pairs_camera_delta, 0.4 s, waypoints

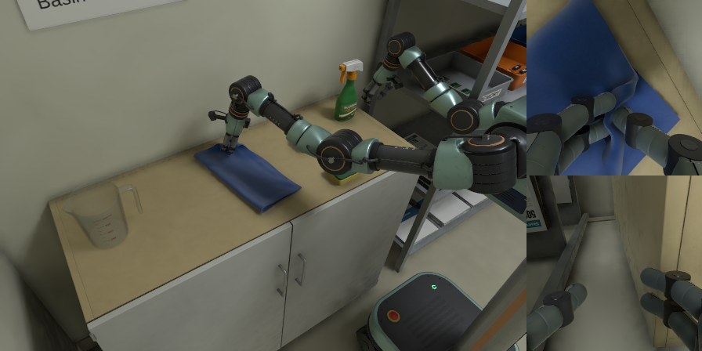R 420 -291 1452, -15 61 78, -86 31 -41, 43, tips 0 -31 145, 12 29 146, -12 29 146. L -116 -98 1242, -28 59 76, 4 -78 62, 0, tips 0 7 146, 12 -7 148, -12 -9 146. Camera 1674, 1 -72 -69

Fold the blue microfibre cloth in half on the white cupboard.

R: position x=+0 y=+0 z=+0 grip=+1 thumb thumb_x=+0 thumb_y=+0 thumb_z=+0 index index_x=+0 index_y=+0 index_z=+0 middle middle_x=+0 middle_y=+0 middle_z=+0 | L: position x=+0 y=-5 z=+6 thumb thumb_x=+0 thumb_y=-8 thumb_z=-6 index index_x=+0 index_y=+6 index_z=-5 middle middle_x=+0 middle_y=+4 middle_z=-3
